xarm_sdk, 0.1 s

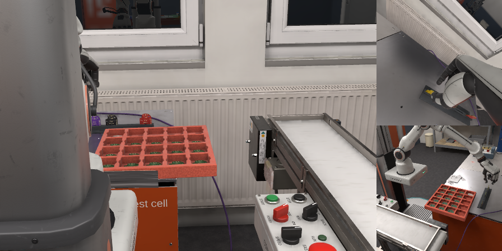R 802 127 826, -1 -1 -100, 100 1 -1, 14, tips 22 41 177, 21 91 178, 9 62 105, -14 57 93, -30 55 84. Base. Camera -534 -179 1190, 95 -3 -31, -4 -100 -2
arm.set_servo_cartesian([802.3, 126.9, 826.4, -179.7, 0.4, 90.5])
arm.set_gripper_position(88)
arm.move_thumb(21.6, 41.3, 176.6)
arm.move_index(21.5, 91.5, 178.4)
arm.move_middle(9.3, 61.9, 105.2)
arm.move_ring(-13.7, 56.8, 93.2)
arm.move_little(-30.3, 55.1, 84.2)
base.move(0.0, 0.0, 0.0)

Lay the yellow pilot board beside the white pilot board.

arm.set_servo_cartesian([802.4, 126.0, 821.1, -179.7, 0.3, 90.4])
arm.set_gripper_position(79)
arm.move_thumb(21.6, 42.9, 176.6)
arm.move_index(21.9, 88.8, 178.4)
arm.move_middle(9.2, 62.0, 105.5)
arm.move_ring(-13.7, 57.2, 92.4)
arm.move_little(-30.0, 55.1, 84.4)
base.move(-0.2, 0.1, 0.0)
